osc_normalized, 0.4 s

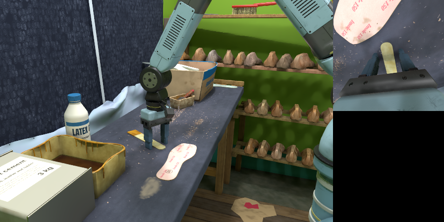R 552 409 12, 0 0 -100, -27 96 0, 56. Camera -236 721 403, 87 -38 -31, -40 -92 0

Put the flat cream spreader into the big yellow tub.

[0.003, -0.003, 0.000, -0.004, -0.002, -0.005, 1.00]
